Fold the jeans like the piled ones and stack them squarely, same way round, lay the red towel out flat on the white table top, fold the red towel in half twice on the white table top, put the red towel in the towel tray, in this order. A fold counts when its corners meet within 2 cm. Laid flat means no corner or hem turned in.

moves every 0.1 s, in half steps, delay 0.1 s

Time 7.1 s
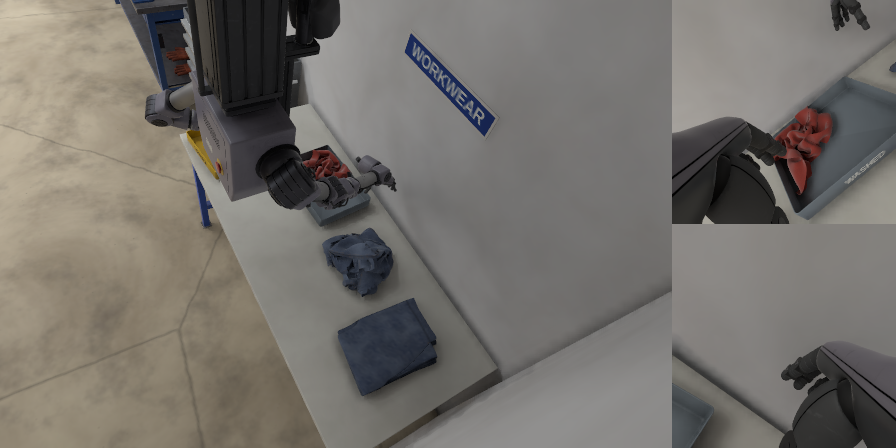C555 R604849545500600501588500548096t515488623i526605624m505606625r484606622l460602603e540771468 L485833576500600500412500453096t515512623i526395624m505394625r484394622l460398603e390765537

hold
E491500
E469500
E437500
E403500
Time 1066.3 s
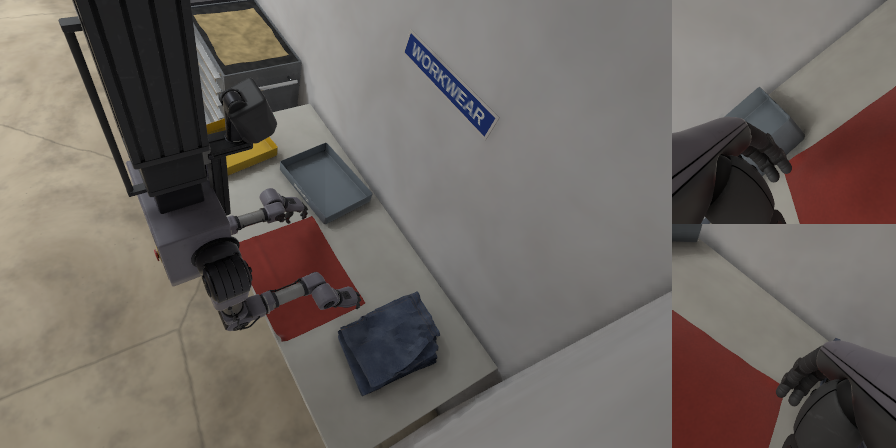C555 R570886423509599505588489547053t515513624i524580625m505581625r486580621l465580609e469830381 L516885520509599506412511453052t515487624i524420625m505419626r486419622l465419609e427829459

R441488453508500486500 L427488475508500486500
R440490452508500486500 L428490473508500486500
R458492465506500490500 L451492481506500490500
L477498492
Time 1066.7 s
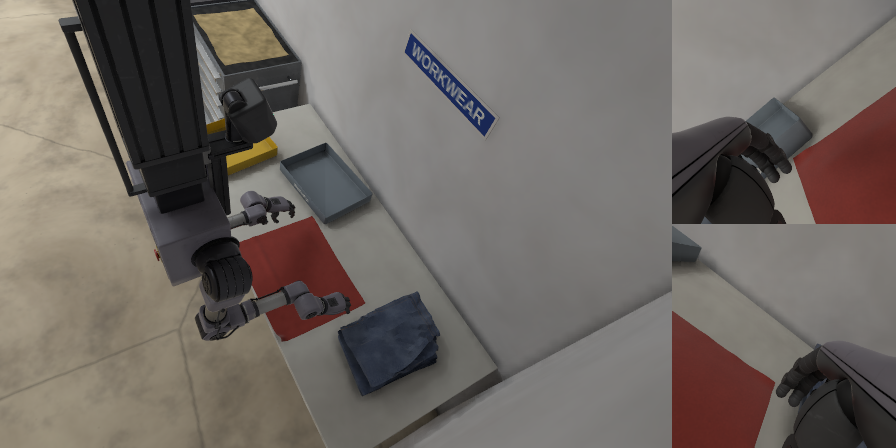C555 R559881414520597511586477546052t515513624i524580625m505580625r486580621l465580609e453828371 L502881516520597512414523454052t515487624i524420625m505420626r486419622l465419609e410828450

R503500499
R503500502
R498502499500500500500
R498500499
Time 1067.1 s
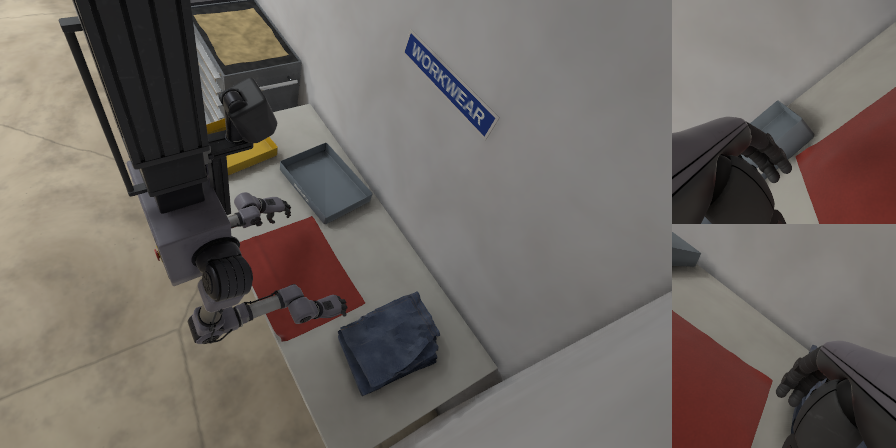C555 R557881412522597512585475546053t515513624i524580625m505580625r486580621l465580609e450828369 L500880515522597513415525454052t515487624i524420625m505420626r486419622l465419609e407827448

B498500500
B491500500
B478500500
B463500500
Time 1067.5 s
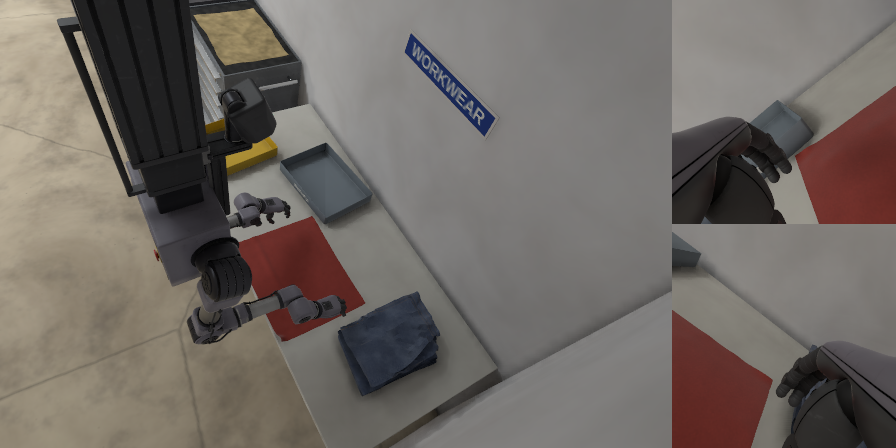C555 R556880412522597512585474546053t515513624i524580625m505580625r486580621l465580609e449828369 L499880514522597513415525454052t515487624i524420625m505420626r486419622l465419609e406827448

B452500500
B443500500
B438501500
B436501500
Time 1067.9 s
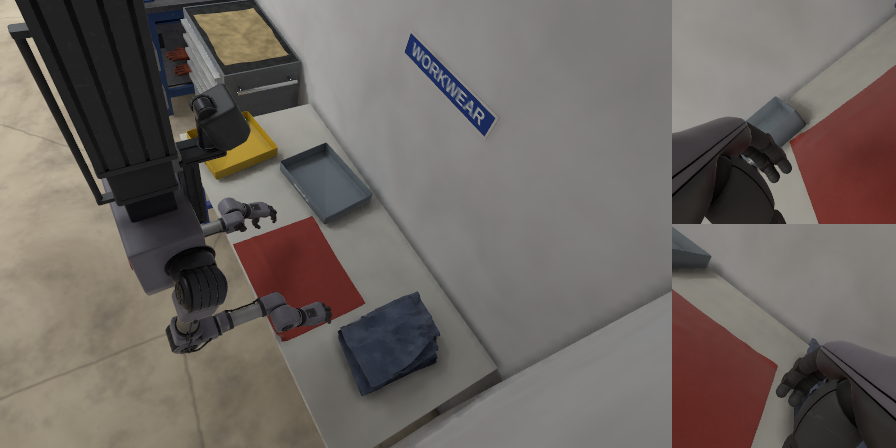C555 R537881401522597512585475546053t515513624i524580625m505580625r486580621l465580609e426828356 L480880504522597513415525454052t515487624i524420625m505420626r486419622l465419609e383827435

B440500500
B445500500
B453500501
B465500501
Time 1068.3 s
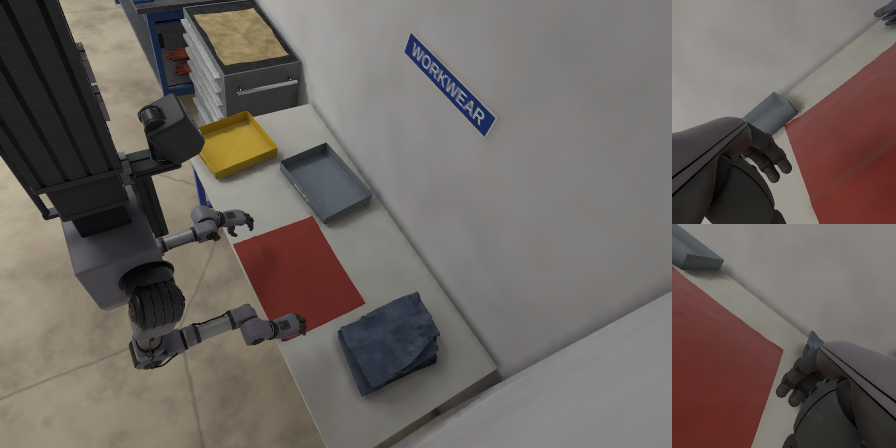C555 R516881390522597512585475546053t515513624i524580625m505580625r486580621l465580609e410828347 L460881493522597512415525454052t515487624i524420625m505420626r486419622l465419609e367827426

B478500500
hold
hold
L505498503
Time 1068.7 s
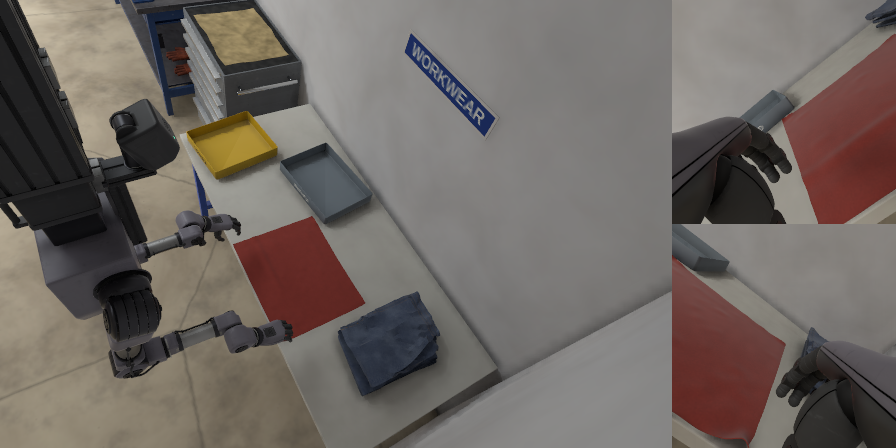C555 R507881385522597512585475546053t515513624i524580625m505580625r486580621l465580609e400828342 L450881488522597512415525454052t515487624i524420625m505420626r486419622l465419609e357827421

hold
hold
hold
hold
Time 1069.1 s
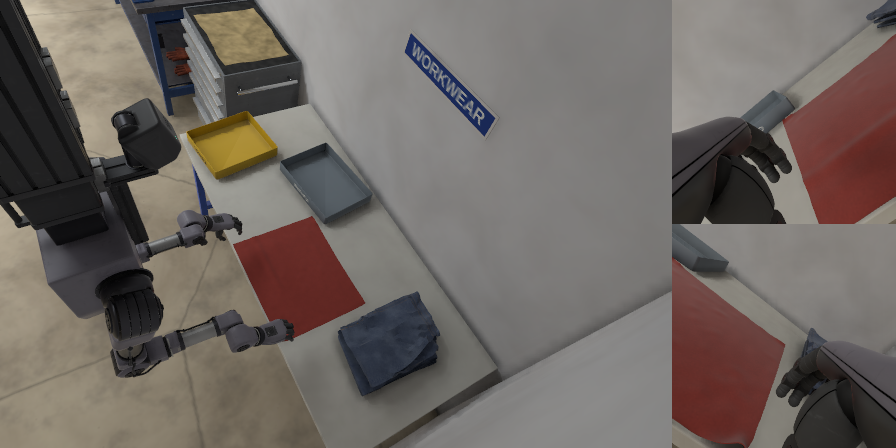C555 R508881386522597512585475546053t515513624i524580625m505580625r486580621l465580609e401828343 L451880488522597513415525454052t515487624i524420625m505420626r486419622l465419609e358827422

R504518505
R510534510
R513542514
R511540513501498498500
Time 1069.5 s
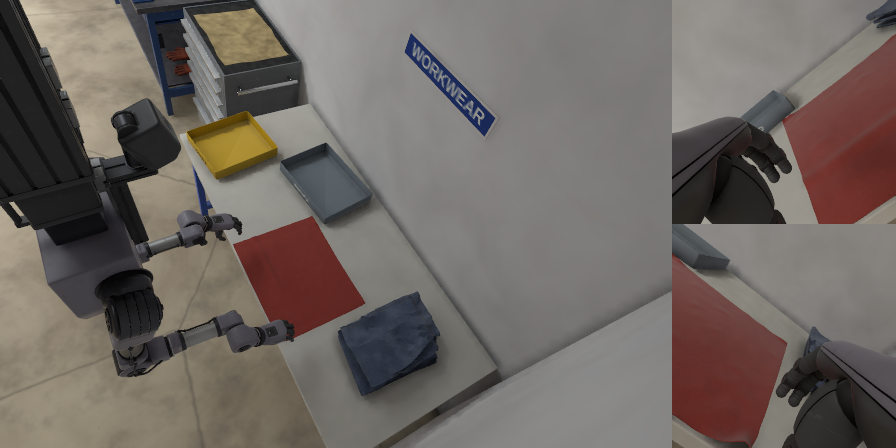C555 R509884387522597512585475546053t515513624i524580625m505580625r486580621l465580609e403828343 L451880488522597513415525454052t515487624i524420625m505420626r486419622l465419609e358827422

R506544510
R503544506
R501544503
R497544498
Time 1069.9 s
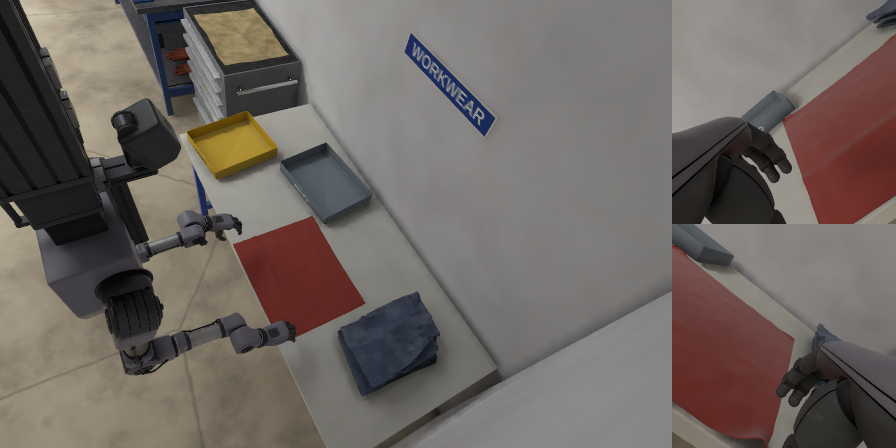C555 R510893389523597513585474547053t515513624i524580625m505580625r486580621l465580609e407829345 L451880488522597513415525454052t515487624i524420625m505420626r486419622l465419609e358827422

R490538494
R481530489
R470522483
R467514481
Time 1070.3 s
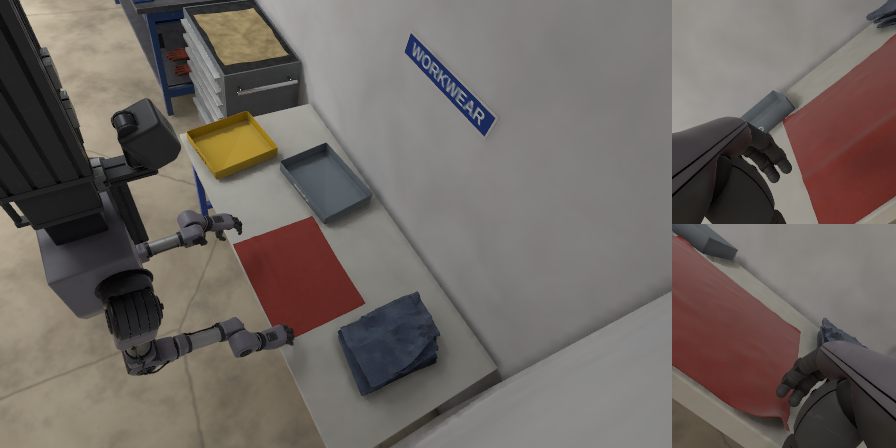C555 R508901388523597513585474546053t515513624i524580625m505580625r486580621l465580609e408829344 L451880488522597513415525454052t515487624i524420625m505420626r486419622l465419609e358827422

R477506487
hold
hold
hold
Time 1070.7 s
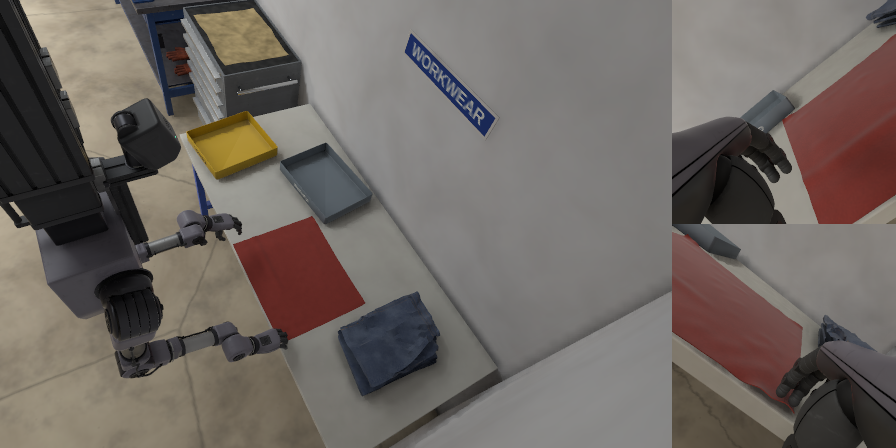C555 R504903385523597513585474546053t515513624i524580625m505580625r486580621l465580609e404828343 L451880488522597513415525454052t515487624i524420625m505420626r486419622l465419609e358827422

hold
hold
R500502500
R500506500
R500508500
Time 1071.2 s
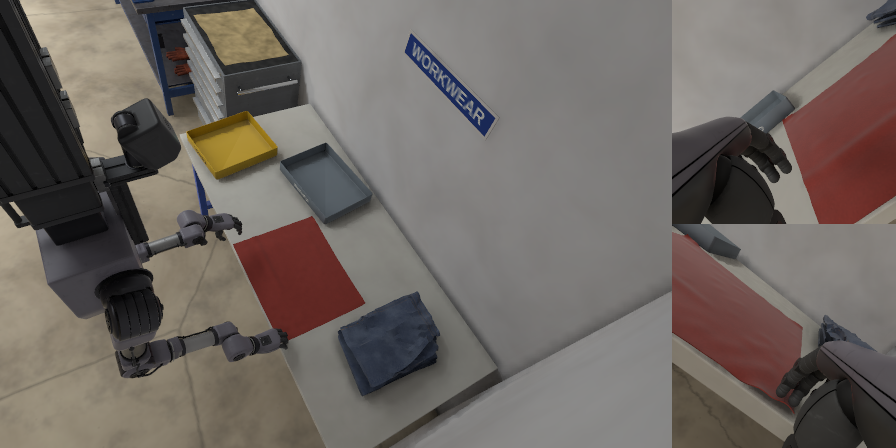C555 R504903385523597513585474546053t515513624i524580625m505580625r486580621l465580609e404828343 L451880488522597513415525454052t515487624i524420625m505420626r486419622l465419609e358827422

R500506500
R500504500
R500504500
R500506500
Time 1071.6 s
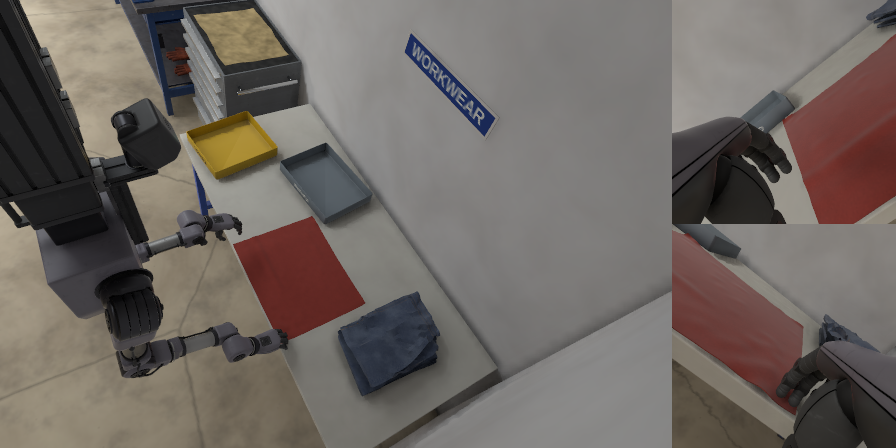C555 R504904385523596513585474546052t515513624i524580625m505580625r486580621l465580609e405828343 L451880488522597513415525454052t515487624i524420625m505420626r486419622l465419609e358827422

hold
R498504499
Rm500501501
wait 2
R501482503m500501501
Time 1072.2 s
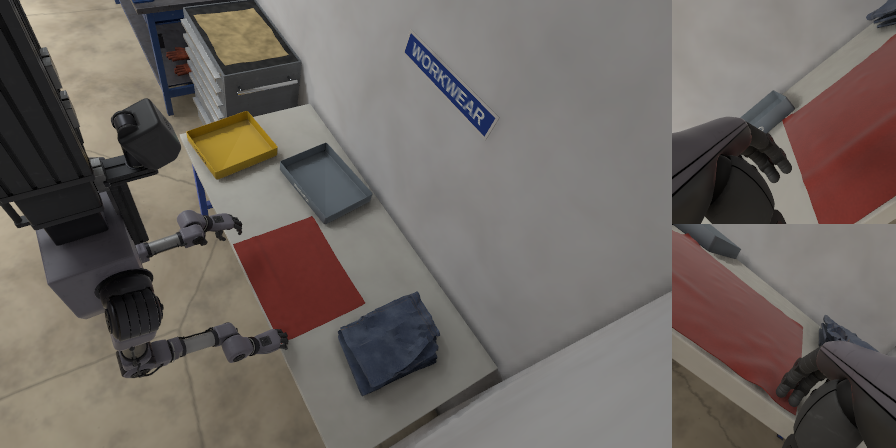C555 R504904385523596513584473546053t515513624i524581625m505580625r486580621l465580609e405828343 L451880488522597513415525454052t515487624i524420625m505420626r486419622l465419609e358827422

R504462505501502503500i500499500
R510456515
R513460521m500499500
R516462529
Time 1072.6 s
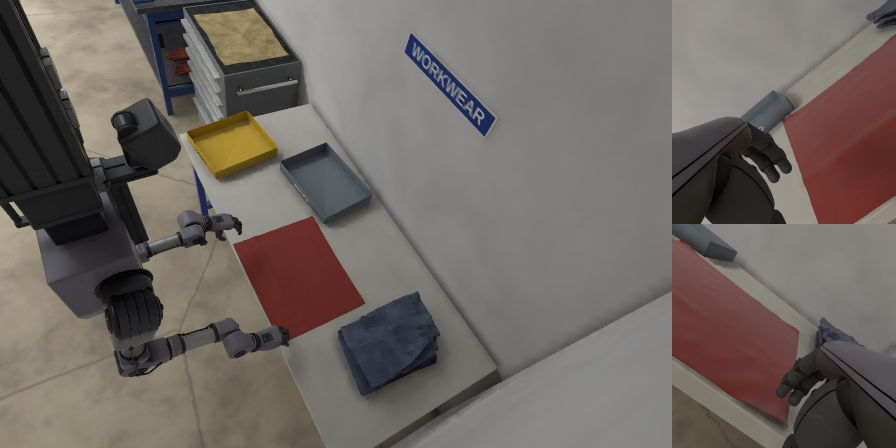C555 R506896388522597513585474546053t515513624i523580625m505581626r486580621l465580609e403828344 L451880488522597513415525454052t515487624i524420625m505420626r486419622l465419609e358827422

R516466529
R510478519
hold
hold
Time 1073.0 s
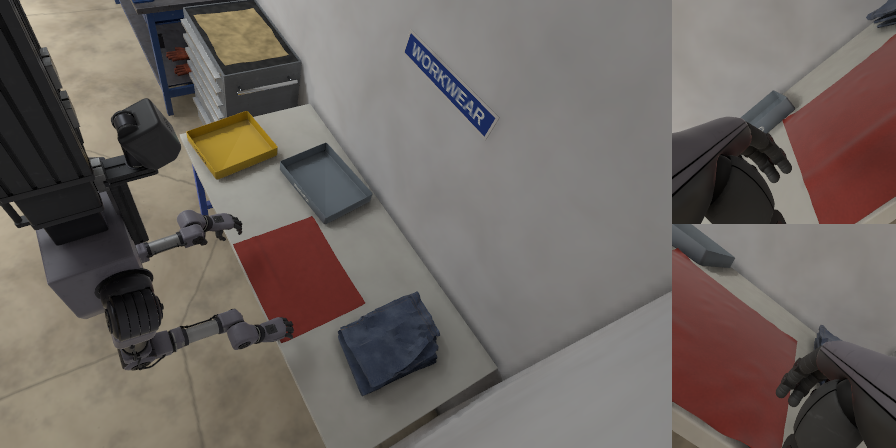C555 R508892392522597513585474546052t515513624i523580625m505580626r486580621l465580609e404828348 L451880488522597513415525454052t515487624i524420625m505420626r486419622l465419609e358827422

hold
hold
hold
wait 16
R504506497500496500500 L507522499500504500500
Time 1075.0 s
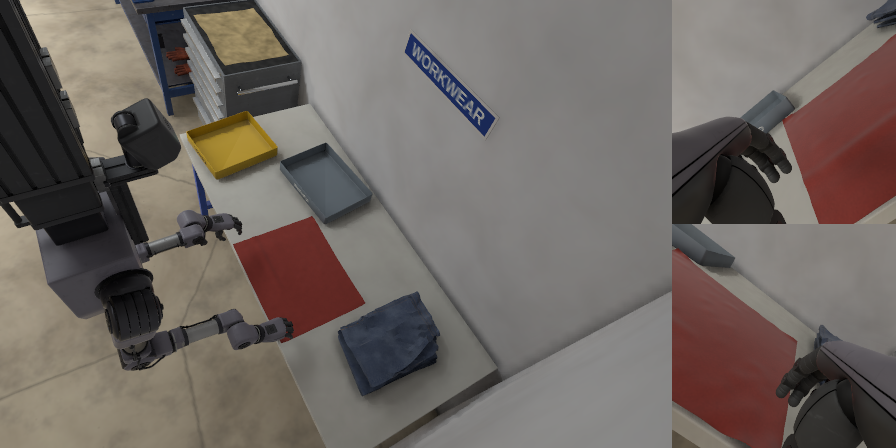C555 R508892392522597513585474546052t515513624i523580625m505580626r486580621l465580609e404828348 L451880488522597513415525454052t515487624i524420625m505420626r486419622l465419609e358827422

R508514493500492500500 L514546496500508500500
R510516490500490500500 L518556496501510498500
R508518491500490500500 L518554496501510498500
R507520492500490500500 L515554497500510500500
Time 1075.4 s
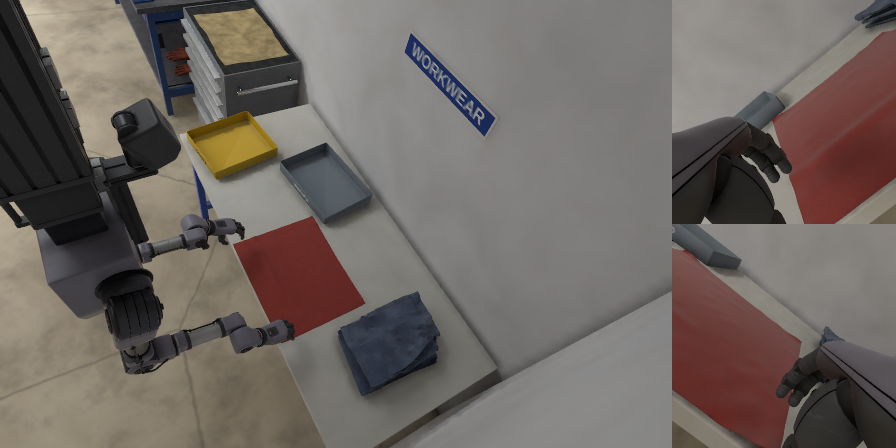C555 R509895390521597514582474551052t515513624i523580625m505580626r486580621l465580609e407829345 L454891487523597511412525460052t515487624i524420625m505420626r486419622l465419609e361828425

R507526492500492500500 L514554499500508500500
R506536497500494500500 L508556498
R501546498 L503554499500502500500
R500532500500500500500 L497534501
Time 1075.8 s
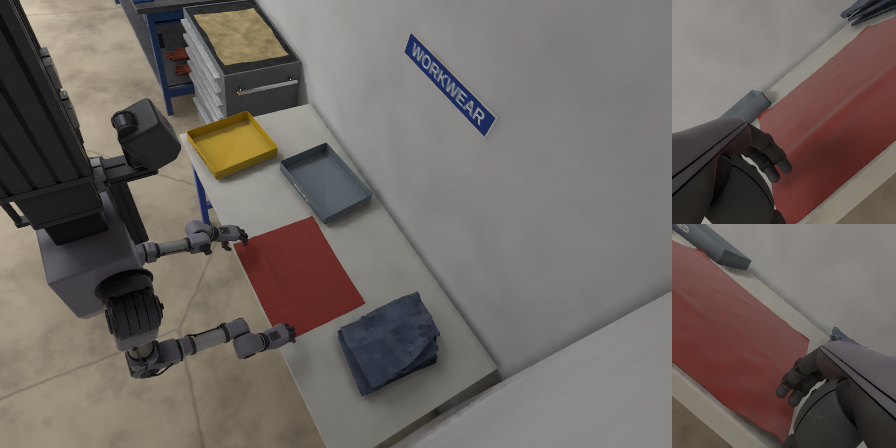C555 R510901390521597515580474555052t515513624i523580625m505580626r486580621l465580609e411829343 L456901487523597511411525463052t515487624i524420625m505420626r486419622l465419609e364829429

L499512502
hold
hold
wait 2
L503500499
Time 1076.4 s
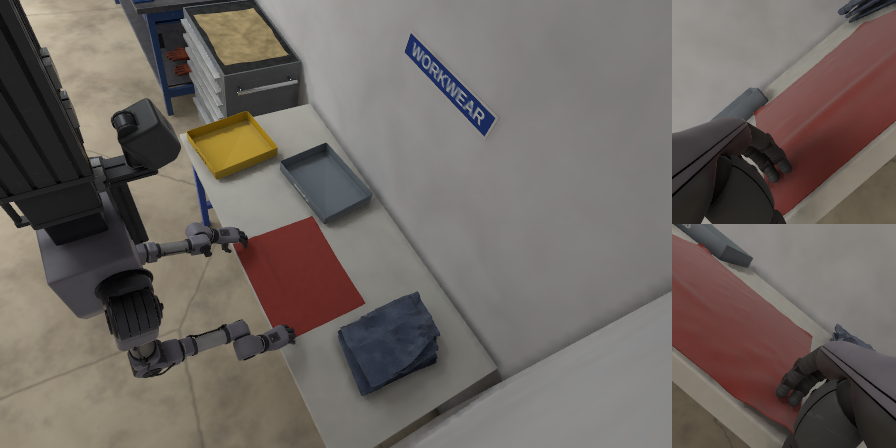C555 R510904390521597515580474555052t515513624i523580625m505580626r486580621l465580609e412830343 L456904487523597511410525464052t515487624i524420625m505420626r486419622l465419609e365829430

R499500502
hold
hold
hold
hold
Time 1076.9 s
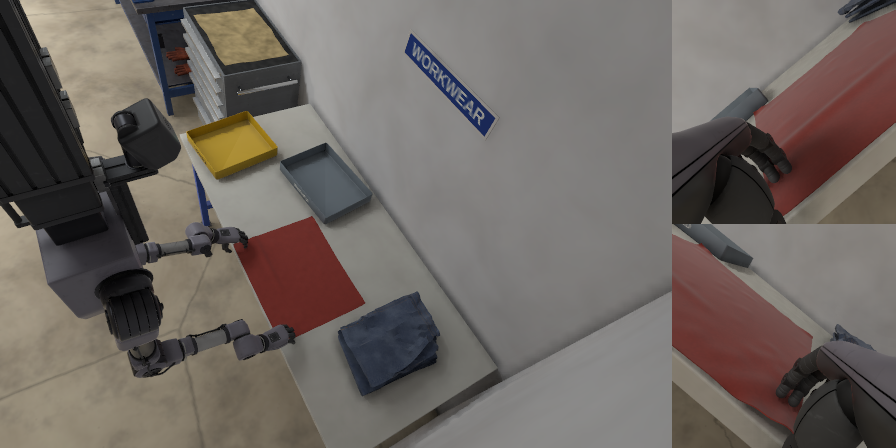C555 R510904390521597515580474555052t515513624i523580625m505580626r486580621l465580609e412830344 L456904487523597511410525464052t515487624i524420625m505420626r486419622l465419609e365829430

R502504501 L500504500
R500508500 L500508500
R500508500 L500508500
hold
L498504499
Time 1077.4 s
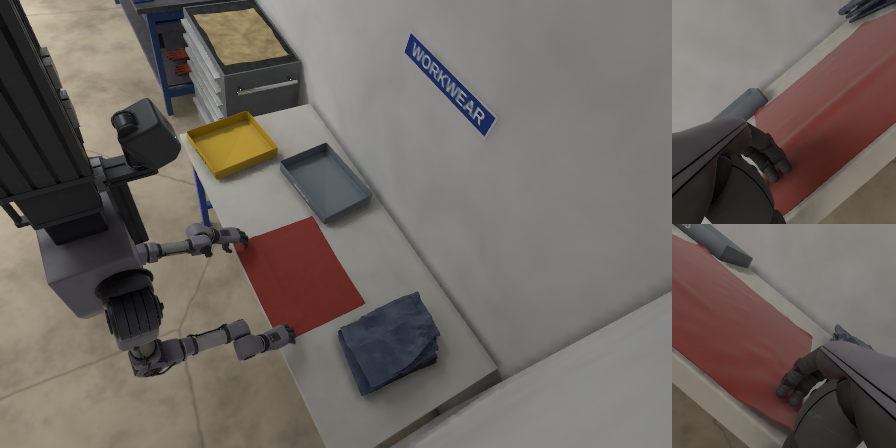C555 R510904390521596515580474554052t515513624i523580625m505580625r486580621l465580609e412830344 L457904487524597511411526464051t515487624i524420625m505420625r486419622l465419609e365829430

hold
R497504498m500501501 Lm500499501
hold
Rm500501501
hold
Rm500501500 L498504499
R493504496 L493504496m500499501
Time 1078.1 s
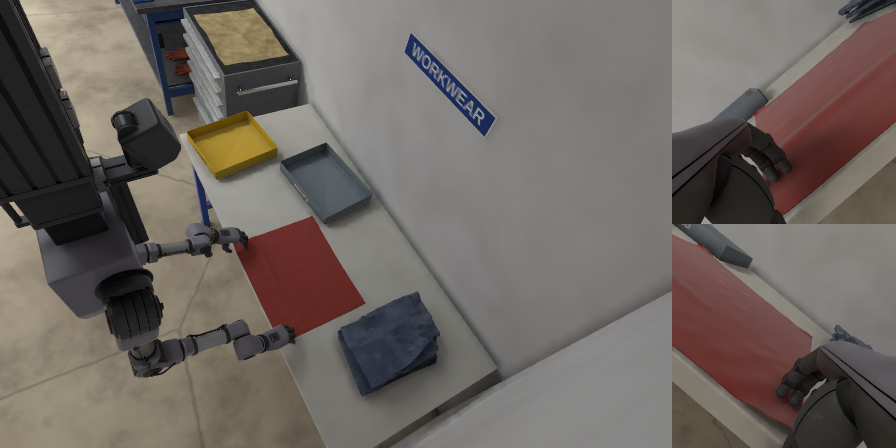C555 R510904390522596515580474554052t515513624i523580625m505580625r486580621l465580609e412830344 L457904487524597511411526464051t515487624i524420625m505420625r486419622l465419609e365830430

R490504494 L488504493497500501500
R486504492 L484504491
R484504491 L484504491
R484504491 L484504491
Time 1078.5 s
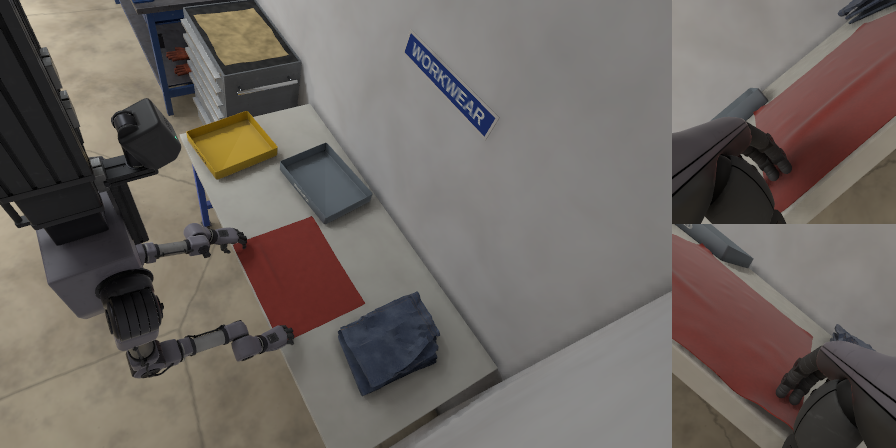C555 R509904389521596515580474554053t515513624i523580625m505583625r486580621l465580609e411830343 L455904486524597510411526463053t515487624i524420625m505417626r486419622l465419609e364829429

R484504491m500497501 L484504491m500503500
R484504491 L484504491m500504500
R484504491m500496500 L486504492
L490504494m500505499
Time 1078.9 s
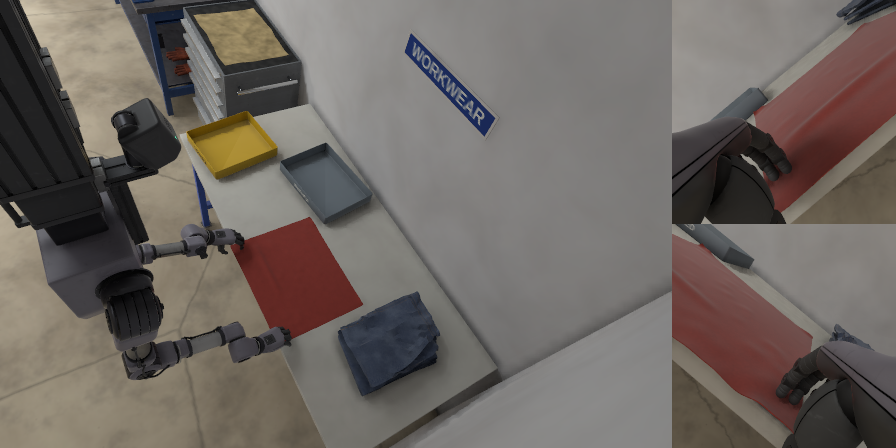C555 R506904387522596515580473555054t515513624i523580625m505583626r486580621l465580609e408829341 L452904485524597510411526463053t515487624i524420625m505417626r486419622l465419609e361829428

Rm500495499
hold
Rm500496500 Lm500504500
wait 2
R493506496498500503500 L495504497
R490506494m500497500 L491504495499502502500
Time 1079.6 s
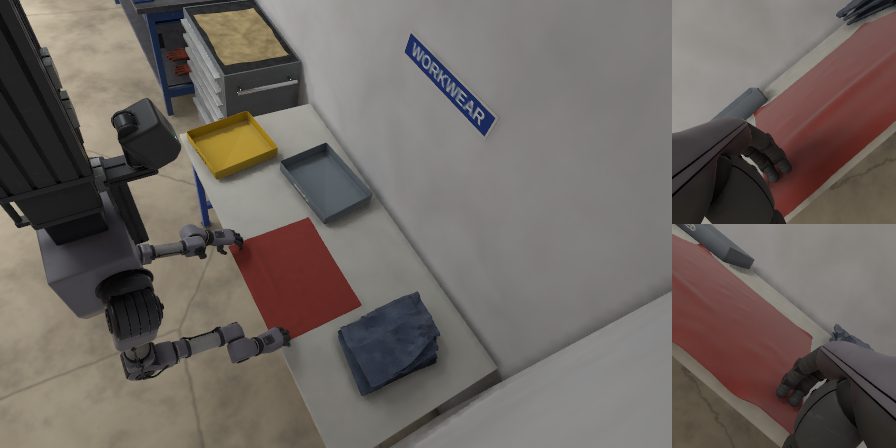C555 R506904387522596515580474555052t515513624i523580625m505580625r486580621l465580609e408829341 L452904485524597510411526463051t515487624i524420625m505420625r486419622l465419609e361829428

L491504495
R490506497
L495506497
hold
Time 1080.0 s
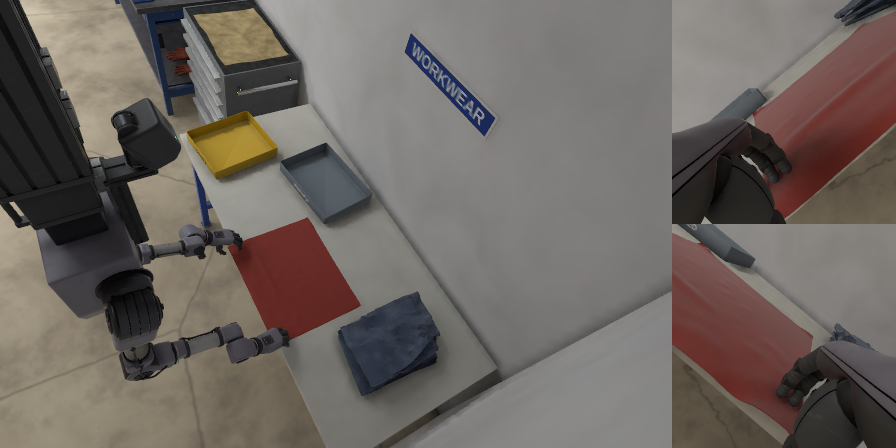C555 R505904387521597515580474555052t515513624i523580625m505580625r486580621l465580609e407829341 L451904484524597510410526464051t515487624i524420625m505421625r486419622l465419609e360829427

hold
R495502497507498495500 L495500497502500492500
R495498497512498486500 L495498497507500483500m500502500
R496500495515500481500 L497500498508500477500m500500501
R503502499517500478500m500501500 L503504502509500475500m500498500
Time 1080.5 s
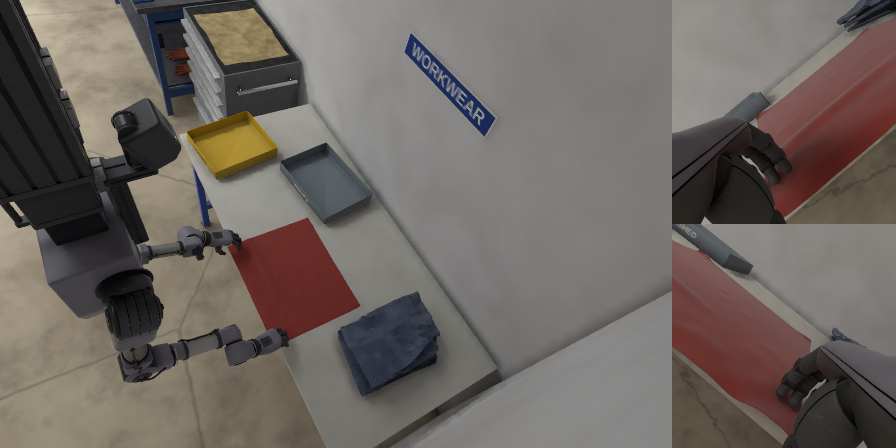C555 R504904386527594520577466554051t515513624i523580625m505578625r486580621l465580609e406829338 L450904484532594513413534465050t515487624i524420625m505422625r486419622l465419609e357828427

R506506501515500481500m500502500 L504506505509500480500m500498500
R510504503511500485500 L507504504507498483500
R514502508505500491500m500502500 L513502510504498489500m500499500
R518500513m500501500 L522500515
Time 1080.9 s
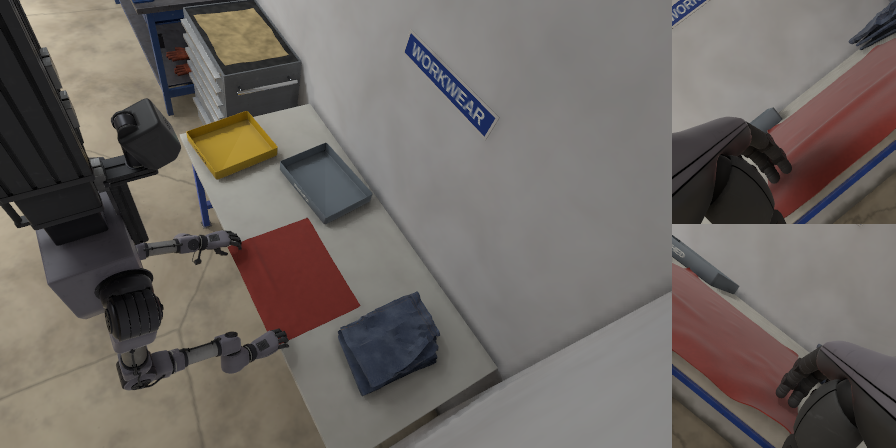C555 R505905387538588528572453550052t515513624i523580625m505579625r486580621l465580609e408828334 L452905484543588518418547467051t515487624i524420625m505420625r486419622l465419609e355829431

R520498514 L522496515
R517494510 L518492508
R510486506 L510488503
R505480503 L503480502
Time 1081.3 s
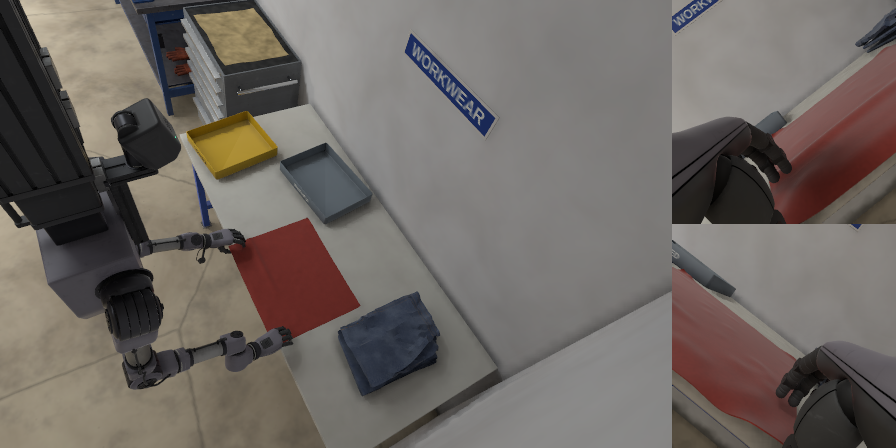C555 R509904389540587529572451550052t515513624i523580625m505580625r486580621l465580609e411829336 L456904487545587519419549467051t515487624i524420625m505420625r486419622l465419609e358829433

R502476501 L500474500
R500476500 L500474500
R500484500 L500486500
R500494500
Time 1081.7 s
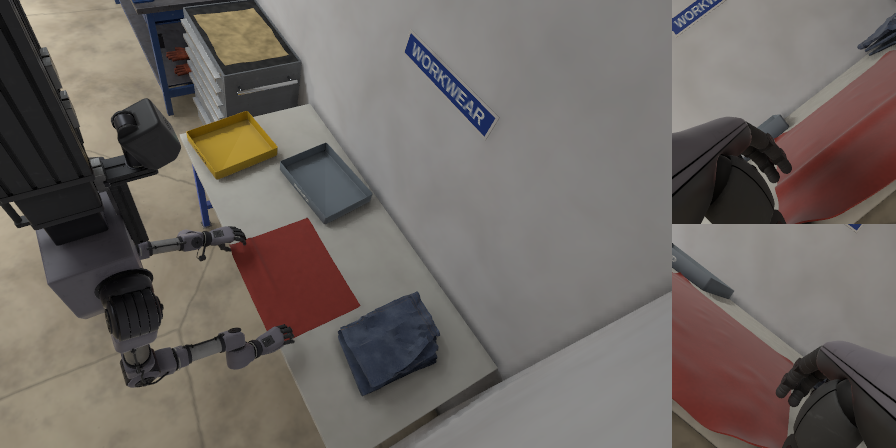C555 R510899389539587529572451550052t515513624i523580625m505580625r486580621l465580609e409829337 L456899487545587519419549467051t515487624i524420625m505420625r486419622l465419609e357829431

hold
hold
hold
R498502499496500507500t500504500i500496500m500496500r500497500l501496500 L499502497497502510500t500497500i500503500m500504500r500503500l501505500
R496504500489500515500t500505500i500495500m500495500r500495500l501495500 L499502497492502518500t500495500i500505500m500505500r500505500l501506500
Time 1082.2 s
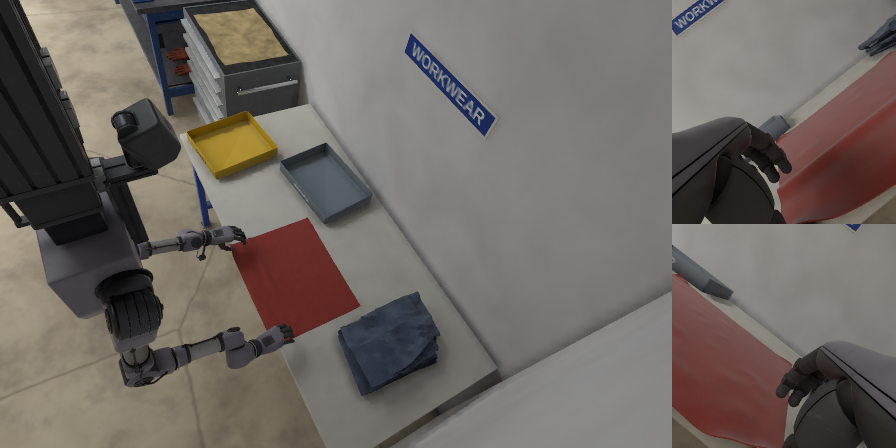C555 R510898389540587529572451550052t515513624i523580625m505580625r486580621l465580609e408829337 L456899487545587519419549467051t515487624i524420625m505420625r486419622l465419609e357829430

R497504501486500520500t500505500i500495500m500495500l501495500 L499502497490500522500m500505500l501506500
R497502501486500520500t500504500i500495500m500495500r500495500l501495500 L497504498490498522500t500496500i500504500m500505500r500505500l501506500
R497504498485500519500t500504500i500495500m500495500r500495500l501495500 L495506497492498523500t500496500i500504500m500505500r500505500l501506500
R496504495486500517500t500504500i500495500m500495500r500495500l501495500 L497504498493500521500t500496500i500504500m500505500r500505500l501505500
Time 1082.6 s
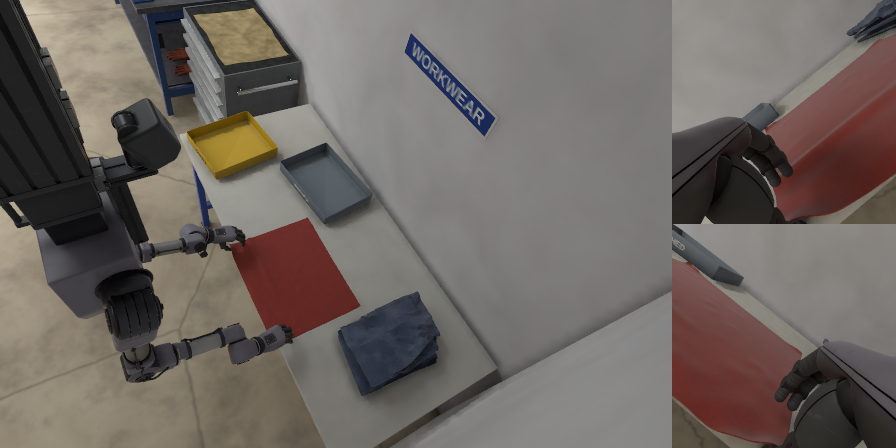C555 R509899389528594522577465553041t515518624i523574625m505574625r487575621l466574609e408829340 L455900486532594513413535465041t515482624i523425625m505426625r487425622l466426609e360829428

R497502498491500511500t500504500i499495500m500495500r500495500l501495500 L498502499495500513500t500496500i500504500m500505500r500505500l501505500
R500500500t500504500i499495500m500495500r500495500l501495500 Lt500496500i500503500m500505500r500505500l501505500
Rt500504500i499495500m500495500r500495500l501495500 L498500499t500496500i500503500m500505500r500505500l501504500
Rt500504500i499494500m500495500r500495500l501495500 Lt500496500i500503500m500505500r500505500l501504500
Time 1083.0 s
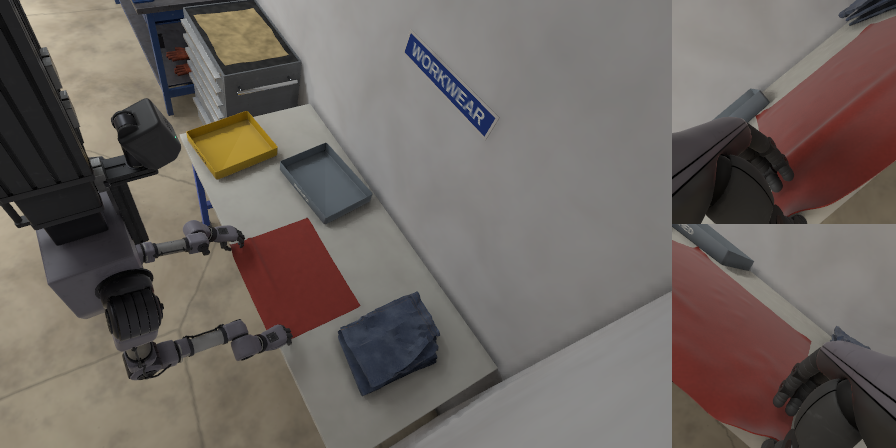C555 R508900388520597515579475555030t515523624i522567626m505568625r487568621l468568609e409829342 L454900486522597509410524463031t515477624i523430625m505432625r487431622l468433609e362829428

Rt500505500i499494500m500495500r500495500l501495500 Lt500496500i500503500m500505500r500505500l501504500
Rt500505500i499494500m500495500r500495500l501495500 Lt500496500i500503501m500505500r500505500l501504500
Rt500505500i499494500m500495500r500495500l501495500 Lt500495500i500503501m500505500r500505500l501504500
Rt500505500i499494500m500495500r500495500l501495500 Lt500495500i500504500m500505500r500505500l501504500
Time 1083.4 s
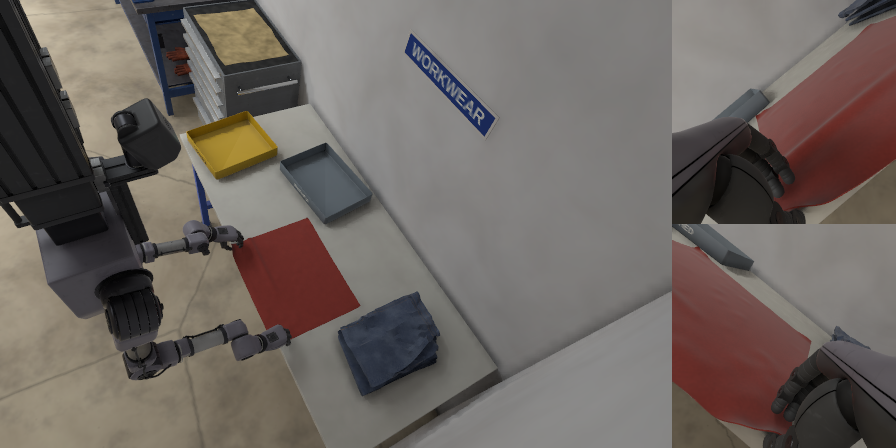C555 R508900388520597515579475555018t515528624i522560626m505561625r488562621l469562609e409829342 L454900486522597509410524463021t515472624i522433625m505439625r488438622l469438609e362829428

Rt500505500i499494500m500495500r500495500l501495500 Lt500495500i499507500m500505500r500505500l501504500
Rt500505500i499493500m500495500r500495500l501495500 Lt500495500m500505500r500505500l501504500
Rt500505500i499493499m500494500r500495500l501495500 Lt500495500i499506500m500505500r500505500l501504500
Rt500505500i499494499m500494500r500495500l501495500 Lt500495500i499507500m500506500r500505500l501504500
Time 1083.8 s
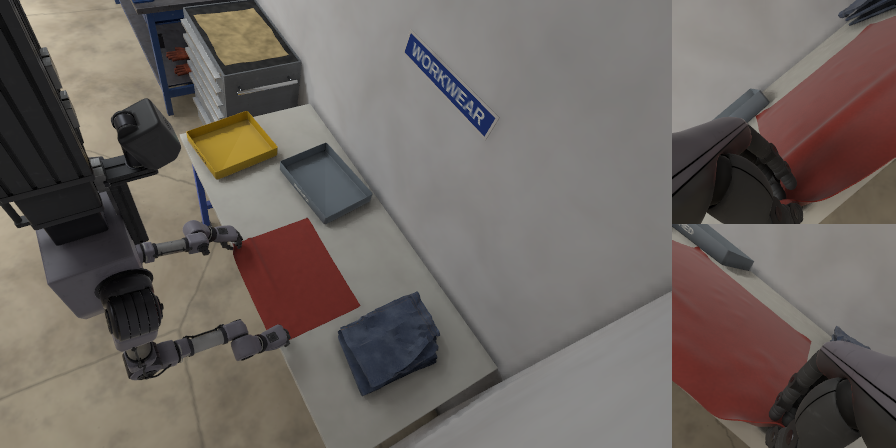C555 R508900388520597515579475555005t515534624i521553626m505555626r488556622l470555609e409829342 L454900486522597509410524463009t515466624i522440626m505445626r488444622l470443609e362829428

Rt500505500m500494500r500495500l501495500 Lt500495500i499507500m500506500r500505500l501504500
Rt500507500m500495500r500495500l501496500 Lt499495500i499507500m500505500r500505500l501504500
Rt500506498m500498499r500496500 Lt500495500i499508498r500505500l501505500
Rt502516495i499492497m500495497 Lt500492499m500503499
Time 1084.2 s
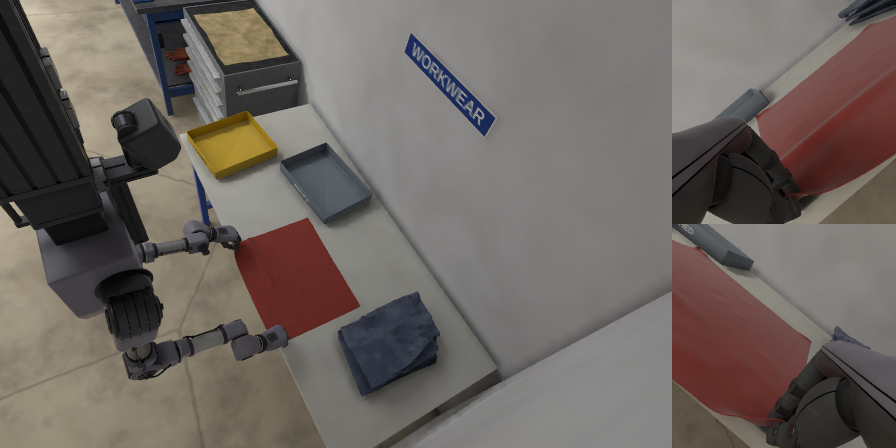C555 R508900388520597515579475555000t515536626i521549625m505549626r489550622l471549610e409829342 L454900486523597509410524463000t515462625i521447626m505450626r489450622l471448609e362829428

Rt503524491i499488495m500493496 Lt500494498i500504499
Rt503527489i499487494m500492496r500499500 Lt501485495i499507497m500505497
Lt502478492i499511496m500508496
Ri499486494 Lt503474489i499514494m500508495
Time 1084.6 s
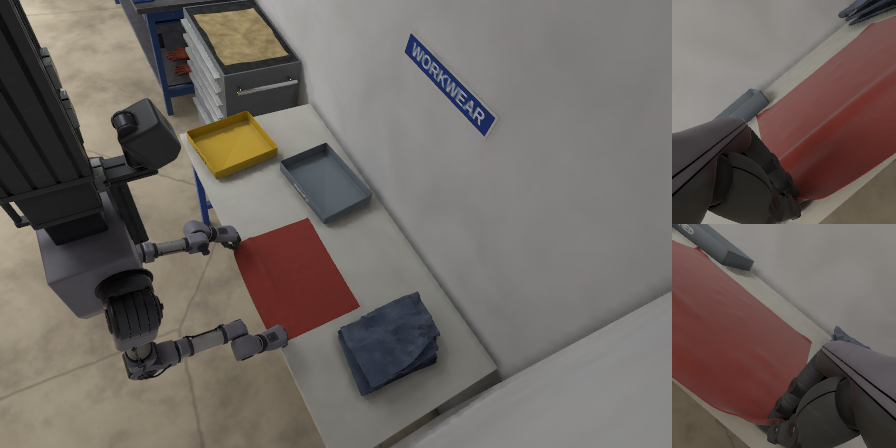C555 R508900388520597515579475555000t514537625i521549625m505548626r489547622l472548609e409829342 L454900486523597509410524463000t515462625i521450626m505451626r489453622l472452609e362829428

hold
Lm500508496
hold
R497500498500502500500 L498500499500498500500
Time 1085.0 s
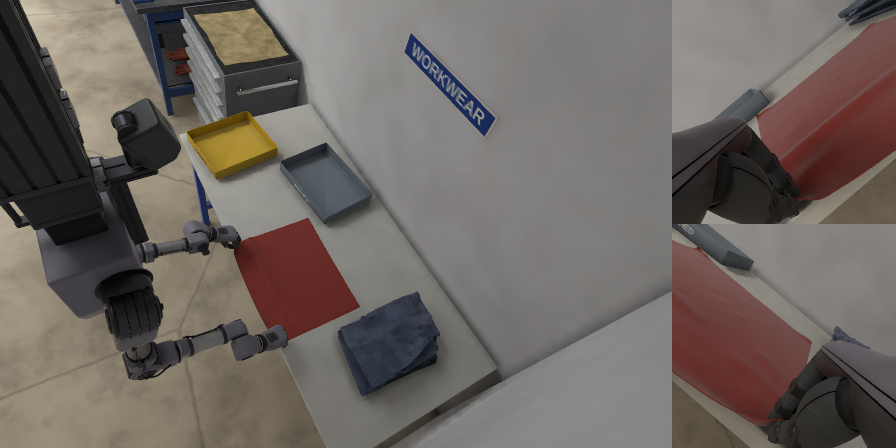C555 R508900388520597515579475555000t514538625i521548625m505548626r489547622l472548609e409829342 L454900486523597509410524463000t514461625i521450625m505451626r489453622l472452609e362829428

R490500494503506502500 L490500494498494499500
R483498490505510503500 L483498490495492497500
R480498486505510503500 L478498490495490497500
R479498488505510503500 L477498492495490497500
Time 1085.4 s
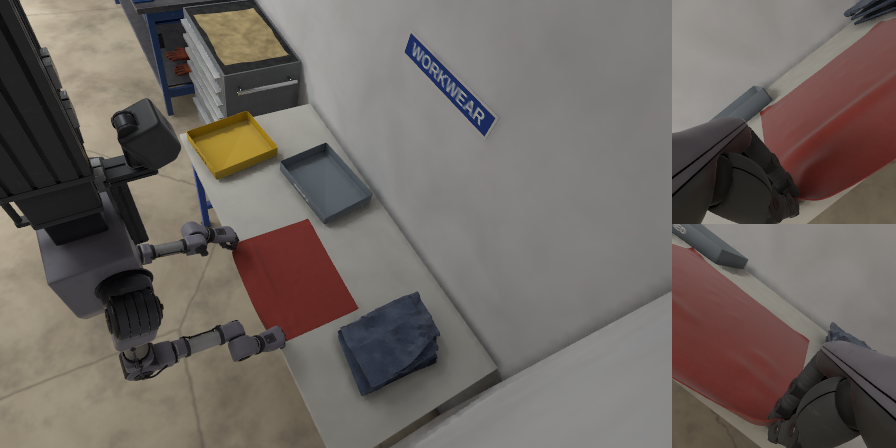C555 R506900387519597517582475551000t514538625i521548625m505548626r489547622l472548609e407829341 L452900485523597508412525459000t514461625i521450625m505452626r489453622l472452609e361829427

R480498486504506505500 L478498490495494497500
R480498486503504504500 L478498490495496497500
R482496487503500502500 L479496488497500498500
R479496488505500503500 L481496489497500498500
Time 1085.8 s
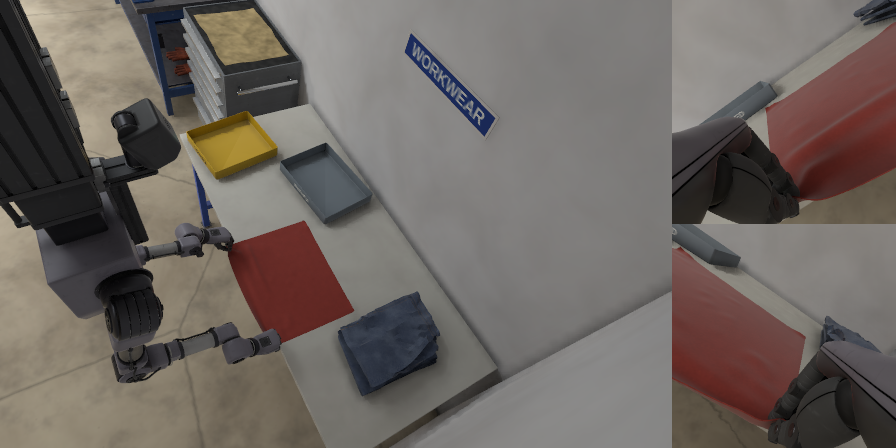C555 R501899384518597519585475547000t514538625i521548625m505548626r489547622l472548609e403828339 L447899483525597506415525454000t514461625i521450625m505452626r489453622l472452609e356828424

R480496486505498503500 L479496488495502497500
R481498489503498502500 L482496492
R491498495 L489498496
L498500499
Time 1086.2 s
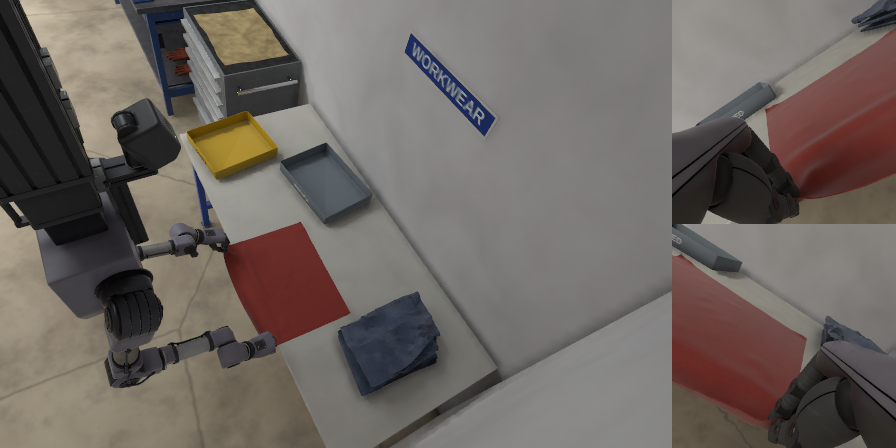C555 R497899382516596522585475547000t514538625i521548625m505548626r489547622l472548609e399827335 L443899481526596503414525455000t514461625i521450625m505452626r489453622l472452609e352827423

hold
R500500500
hold
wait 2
R508484502502500501500 L509482505497500498500
